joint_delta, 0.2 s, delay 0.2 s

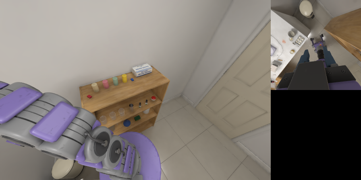R joints 8 8 2 23 -3 21 2, 507 -81 570, 0 1 -100, -18 -98 -1, 49. Torso joints 329. Base. Head -89 46. Camera -25 60 1130, 1 -70 -72, -100 -2 0

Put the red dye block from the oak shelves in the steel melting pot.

R595497523497448509462500 B500500500
